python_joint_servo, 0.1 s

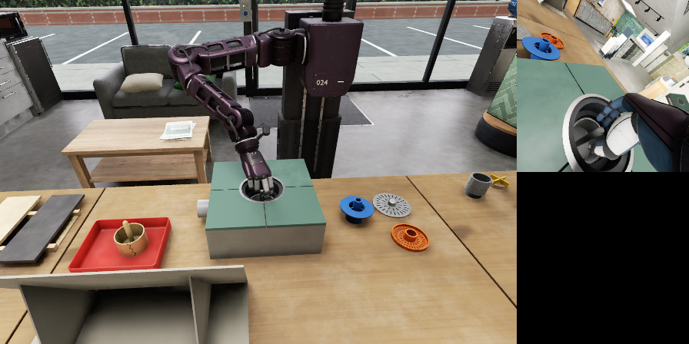R joints 79 79 -105 121 50 -35 39, 433 -259 87, 3 3 -100, 93 37 4, 30, tips 13 18 104, 20 61 105, 5 61 105, -8 34 55, -18 33 49. Torso joints 730. Base. Camera 1027 -313 567, -82 6 -57, 8 100 -1
arm.servo_j([1.387, 1.387, -1.837, 2.114, 0.874, -0.602, 0.678])
arm.gripper.move(0.030)
arm.move_thumb(0.013, 0.018, 0.104)
arm.move_index(0.020, 0.061, 0.105)
arm.move_middle(0.005, 0.061, 0.105)
arm.move_ring(-0.008, 0.034, 0.055)
arm.move_little(-0.018, 0.033, 0.049)
torso.move(0.730)
base.move(0.000, 0.000, 0.000)

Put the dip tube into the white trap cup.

arm.servo_j([1.437, 1.403, -1.813, 2.144, 0.965, -0.672, 0.622])
arm.gripper.move(0.034)
arm.move_thumb(0.013, 0.017, 0.104)
arm.move_index(0.020, 0.063, 0.105)
arm.move_middle(0.005, 0.063, 0.105)
